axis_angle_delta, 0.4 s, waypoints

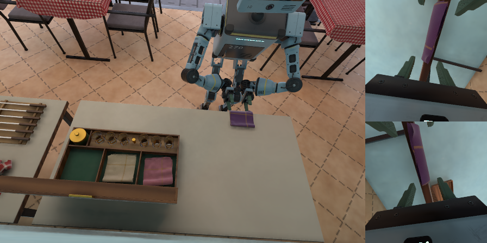R 453 -52 -12, 99 8 13, -13 0 99, 56. L 451 66 -12, 99 -6 13, 13 0 -99, 55. Base. Camera 1211 -394 1022, -50 2 -86, -6 100 6

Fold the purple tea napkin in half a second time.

right position: 0.5 0.2 -0.2; rotation: -0.01 -1.00 0.00 7.2
left position: 0.5 0.1 -0.2; rotation: -0.02 -1.00 -0.01 7.2
base: 0.0 0.0 0.0
